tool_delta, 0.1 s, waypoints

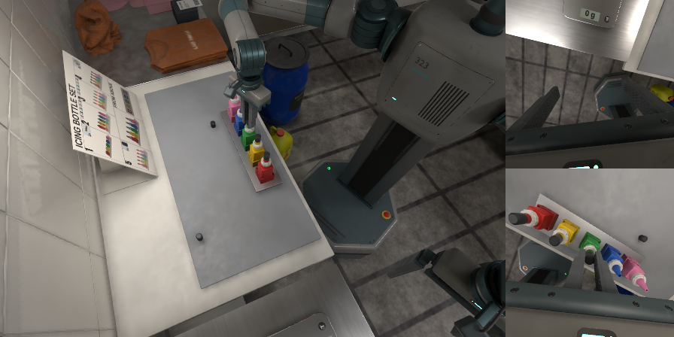R 0 718 583, 0 100 -1, -70 0 71, 19. L 342 579 40, 0 100 0, -69 0 73, 128. Base. Camera 876, 2 87 49, 100 -2 0

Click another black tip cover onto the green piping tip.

R500500500500499501493 L500500499500500500500 B500500500
